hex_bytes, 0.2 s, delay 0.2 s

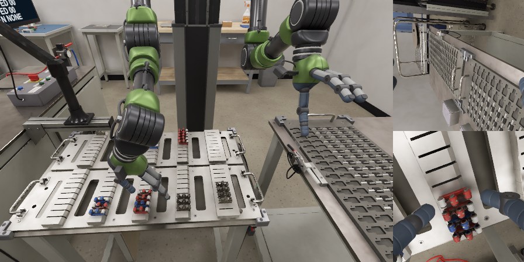R -144 451 319, 14 99 1, 98 -14 -17, 69, tips 0 -34 146, 12 31 147, -12 74 147. L 272 209 334, 6 47 -88, -3 88 47, 126, tips 0 75 145, 12 -74 147, -12 -74 147. Base. Camera 512, 1 61 80, 100 -2 0

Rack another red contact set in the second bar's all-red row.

7FC7FD80E800800800735800800800800800800800800800800800800800800800000800800800800800800800800800800800800
